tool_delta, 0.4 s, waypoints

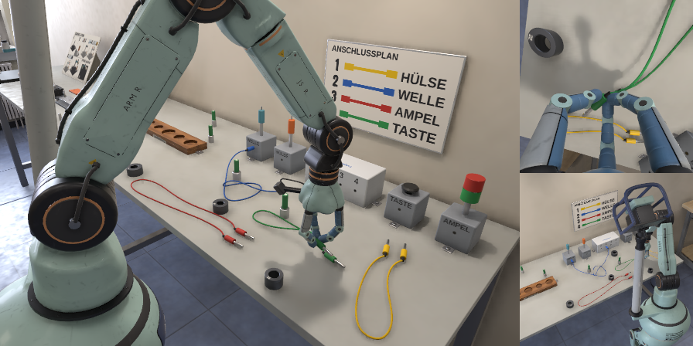R 131 508 666, 0 100 -1, 72 1 69, 6, tips 0 -16 145, 5 6 143, -6 6 142. Base. Camera 574, 0 46 89, 100 0 0

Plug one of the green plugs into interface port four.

R520542451500499444509t500525485i475482477m522484481 B500500500
